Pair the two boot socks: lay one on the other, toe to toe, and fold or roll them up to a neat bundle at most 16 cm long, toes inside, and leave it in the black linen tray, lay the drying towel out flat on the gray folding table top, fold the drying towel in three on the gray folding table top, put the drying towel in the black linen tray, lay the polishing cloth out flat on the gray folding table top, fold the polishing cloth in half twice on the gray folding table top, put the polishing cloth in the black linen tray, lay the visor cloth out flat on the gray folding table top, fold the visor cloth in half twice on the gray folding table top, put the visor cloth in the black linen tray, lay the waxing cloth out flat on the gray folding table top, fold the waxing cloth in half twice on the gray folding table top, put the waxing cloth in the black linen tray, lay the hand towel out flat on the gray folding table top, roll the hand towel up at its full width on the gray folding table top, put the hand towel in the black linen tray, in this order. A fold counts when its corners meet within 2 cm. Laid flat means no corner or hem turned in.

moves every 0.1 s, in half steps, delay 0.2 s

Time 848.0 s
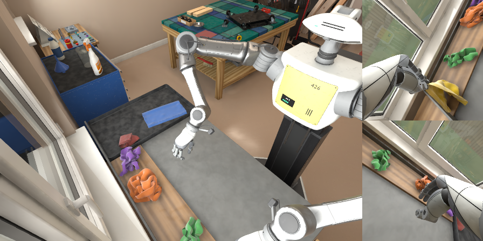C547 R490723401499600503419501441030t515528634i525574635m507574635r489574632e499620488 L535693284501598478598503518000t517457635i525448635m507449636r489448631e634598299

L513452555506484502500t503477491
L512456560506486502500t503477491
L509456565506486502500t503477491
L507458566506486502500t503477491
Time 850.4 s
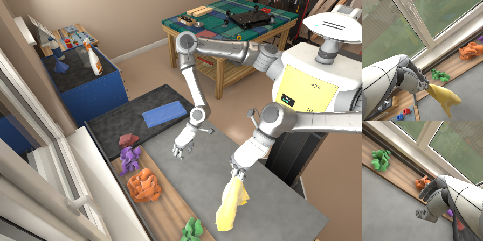C547 R490723401499600503419501441030t515528634i525574635m507574635r489574632e499619488 L536663341500600498580501559000t517456635i525448635m507449635r489448631e629579312

Lt503477491
Lt503477491
Lt503477491
Lt503477491
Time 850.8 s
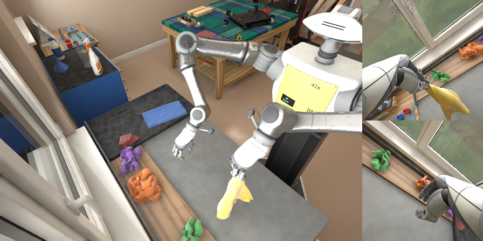C547 R490723401499600503419501441030t515528634i525574635m507574635r489574632e499619488 L536663341500600498580501559000t517456635i525448635m507449635r489448631e629579312

Lt503477491
Lt503477491
Lt503477491
Lt503477491
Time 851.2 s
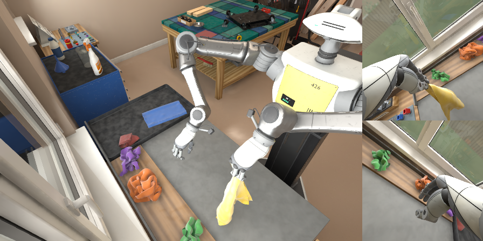C547 R490723401499600503419501441030t515528634i525574635m507574635r489574632e499619488 L536663341500600498580501559000t517456635i525448635m507449635r489448631e629579312

Lt503477491
Lt503477491
Lt503477491
Lt503477491
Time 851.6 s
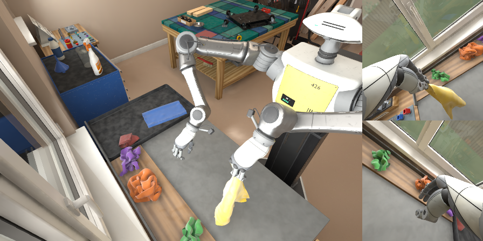C547 R490723401499600503419501441030t515528634i525574635m507574635r489574632e499619488 L536663341500600498580501559000t517456635i525448635m507449635r489448631e629579312

Lt503477491
Lt503477491
Lt503477491
Lt503477491
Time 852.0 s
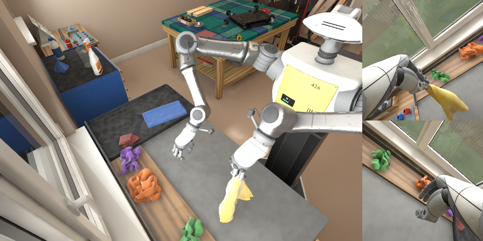C547 R490723401499600503419501441030t515528634i525574635m507574635r489574632e499619488 L536663341500600498580501559000t517456635i525448635m507449635r489448631e629579312

Lt503477491
Lt503477491
Lt503477491
Lt503477491
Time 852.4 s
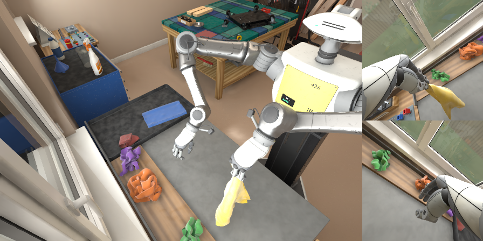C547 R490723401499600503419501441030t515528634i525574635m507574635r489574632e499619488 L536663341500600498580501559000t517456635i525448635m507449635r489448631e629579312

Lt503477491
Lt503477491
Lt503477491
Lt503477491
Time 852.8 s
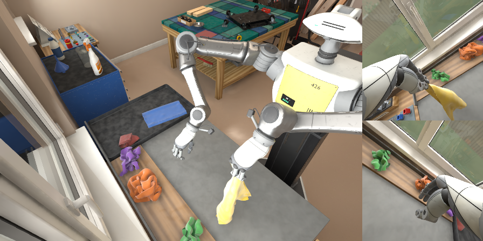C547 R490723401499600503419501441030t515528634i525574635m507574635r489574632e499619488 L536663341500600498580501559000t517456635i525448635m507449635r489448631e629579312

Lt503477491
Lt503477491
Lt503477491
Lt503477491
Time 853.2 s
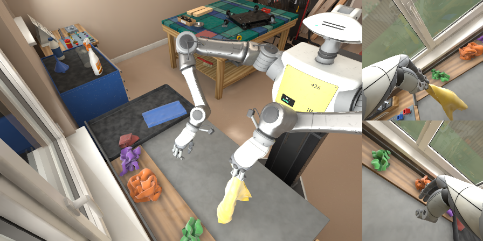C547 R490723401499600503419501441030t515528634i525574635m507574635r489574632e499619488 L536663341500600498580501559000t517456635i525448635m507449635r489448631e629579312

Lt503477491
Lt503477491
Lt503477491
Lt503477491
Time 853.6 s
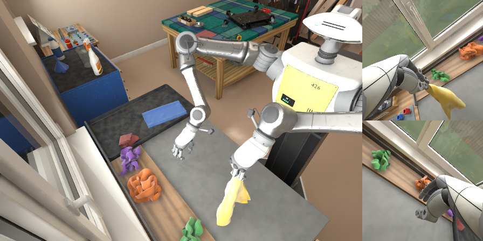C547 R490723401499600503419501441030t515528634i525574635m507574635r489574632e499619488 L536663341500600498580501559000t517456635i525448635m507449635r489448631e629579312

Lt503477491
Lt503477491
Lt503477491
Lt503477491
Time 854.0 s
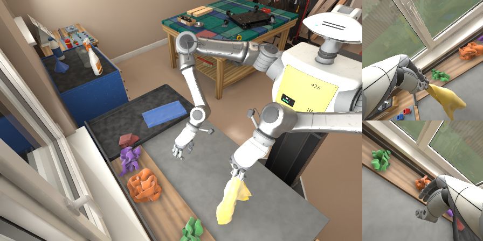C547 R490723401499600503419501441030t515528634i525574635m507574635r489574632e499619488 L536663341500600498580501559000t517456635i525448635m507449635r489448631e629579312

Lt503477491
Lt503477491
Lt503477491
Lt503477491
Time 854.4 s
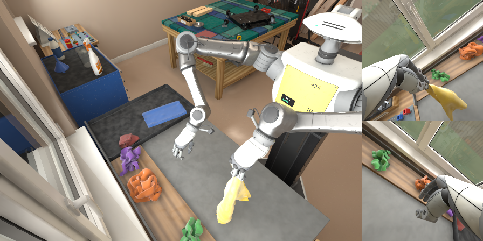C547 R490723401499600503419501441030t515528634i525574635m507574635r489574632e499619488 L536663341500600498580501559000t517456635i525448635m507449635r489448631e629579312

Lt503477491
Lt503477491
Lt503477491
Lt503477491
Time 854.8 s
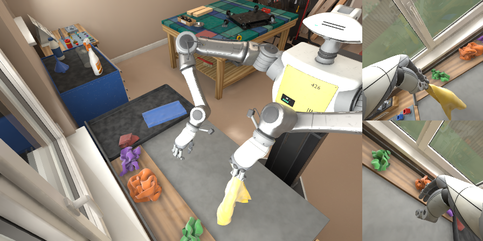C547 R490723401499600503419501441030t515528634i525574635m507574635r489574632e499619488 L536663341500600498580501559000t517456635i525448635m507449635r489448631e629579312

Lt503477491
Lt503477491
Lt503477491
Lt503477491
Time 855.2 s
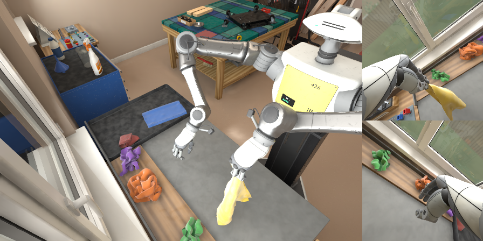C547 R490723401499600503419501441030t515528634i525574635m507574635r489574632e499619488 L536663341500600498580501559000t517456635i525448635m507449635r489448631e629579312

Lt503477491
Lt503477491
Lt503477491
Lt503477491
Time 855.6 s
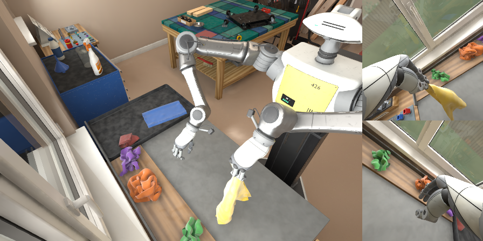C547 R490723401499600503419501441030t515528634i525574635m507574635r489574632e499619488 L536663341500600498580501559000t517456635i525448635m507449635r489448631e629579312

Lt503477491
Lt503477491
Lt503477491
Lt503477491
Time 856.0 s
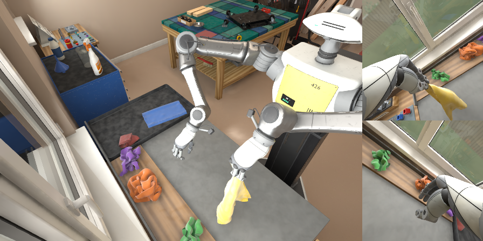C547 R490723401499600503419501441030t515528634i525574635m507574635r489574632e499619488 L536663341500600498580501559000t517456635i525448635m507449635r489448631e629579312

Lt503477491
Lt503477491
Lt503477491
Lt503477491
Lt503477491
Lt503477491
Lt503477491
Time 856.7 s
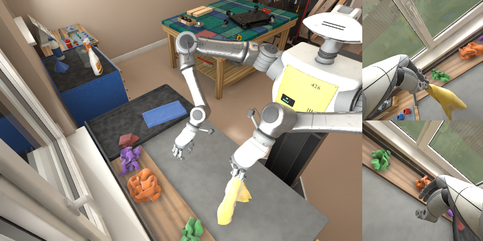C547 R490723401499600503419501441030t515528634i525574635m507574635r489574632e499619488 L536663341500600498580501559000t517456635i525448635m507449635r489448631e629579312

Lt503477491
Lt503477491
Lt503477491
Lt503477491
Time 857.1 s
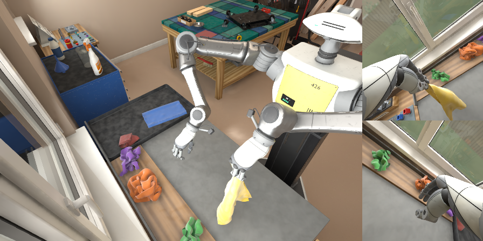C547 R490723401499600503419501441030t515528634i525574635m507574635r489574632e499619488 L536663341500600498580501559000t517456635i525448635m507449635r489448631e629579312

Lt503477491
Lt503477491
Lt503477491 B499498500
Lt503477491 B497490500
Lt503477491 B494480500
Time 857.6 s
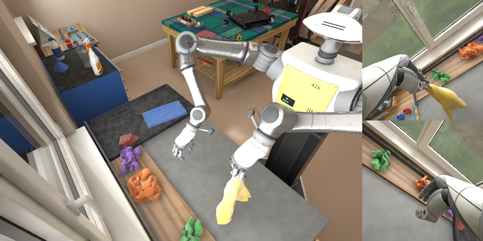C547 R490723401499600503419501441030t515528634i525574635m507574635r489574632e499619488 L536663341500600498580501559000t517456635i525448635m507449635r489448631e629579312

Lt503477491 B491469500
Lt503477491 B488459500
Lt503477491 B486450500
Lt503477491 B484444500
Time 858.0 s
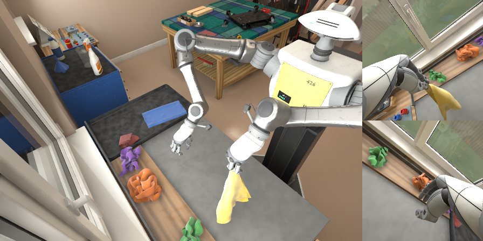C547 R487722410499600503419501441030t515528634i525574635m507574635r489574632e496619495 L533663349499600499580501559000t517456635i525448635m507449635r489448631e626579319

Lt503477491 B483439500
Lt503477491 B481435500
Lt503477491 B481435499
Lt503477491 B481435499
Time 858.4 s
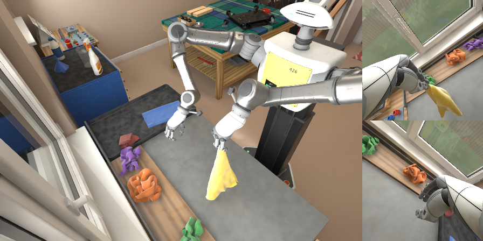C547 R478723434499600503419501441030t515528634i525574635m507574635r489574632e488619518 L524663374499600499580501559000t517456635i525448635m507449635r489448631e618579342

Lt503477491 B483439500
Lt503477491 B484443500
Lt503477491 B485450499
Lt503477491 B488458500
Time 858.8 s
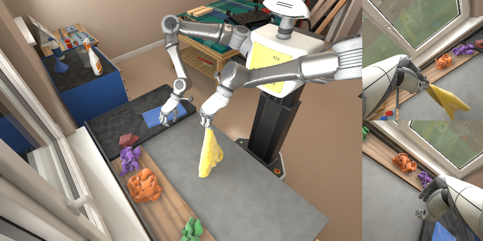C547 R469723461499600502419501441030t515528634i525574635m507574635r489574632e479619544 L515662401500600498580501559000t517456635i525448635m507449635r489448631e609579369

Lt503477491 B491467500
Lt503477491 B494477500
Lt503477491 B496489500
L505500496t503477491
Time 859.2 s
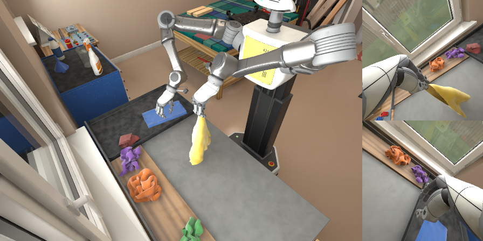C547 R463723477499600502419501441030t515528634i525574635m507574635r489574632e472619562 L509662417500600498581501559000t517456635i525448635m507449635r489448631e602579386

Lt503477491
Lt503477491
Lt503477491
Lt503477491
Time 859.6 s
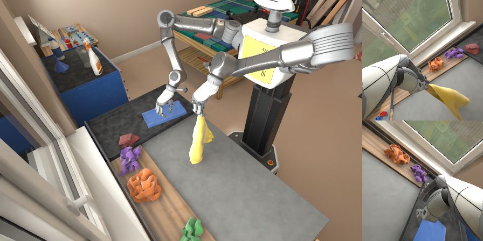C547 R463722478499600503419501441030t515528634i525574635m507574635r489574632e471619565 L509663418499600499580501559000t517456635i525448635m507449635r489448631e601579389

Lt503477491
Lt503477491
Lt503477491
Lt503477491
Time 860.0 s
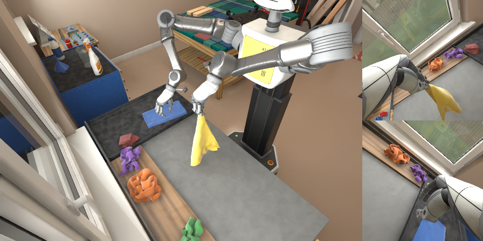C547 R462723479499600503419501441030t515528634i525574635m507574635r489574632e471619565 L508663419500600498580501559000t517456635i525448635m507449635r489448631e601579389

Lt503477491
Lt503477491
Rt500498500i500502500m500501500r500502500 Lt503477491
R506498499497504500500t499495500i500505500m500505500r500506500 L500498500500496500500t503477491
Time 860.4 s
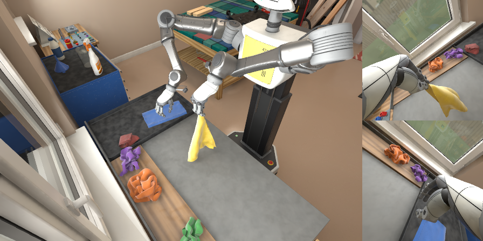C547 R463723478499600503419501441030t515528634i525574635m507574635r489574632e471619565 L509663418500600498580501559000t517456635i525448635m507449635r489448631e601579389

R511496498493508500500t499492500i500508500m500508500r500509500 L496500499500492500500t503477491
R517498497487512498500t499492500i500508500m500508500r500508500 L491498499500486500500t503477491
R522498493481514499500i500505500 L487496498500480500500t503477491
R523498492480518498500 L482496497499478502500t503477491
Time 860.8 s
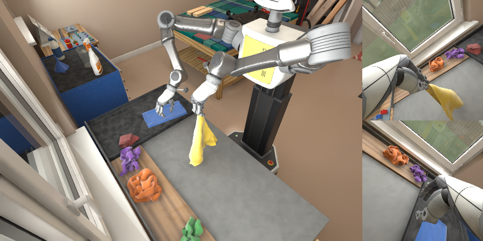C547 R464722478499600499417499445042t514522634i525580635m507580635r489581632e471620566 L508663418500600499578501562000t517456635i525448635m507449635r489448631e600579390

R523498492480518498500 L482496497499478502500t503477491
R523498492480518498500 L482496497500478500500t503477491
R523498492478518500500 L485498497500478500500t503477491
R524498490480518498500 L485498497500478500500t503477491
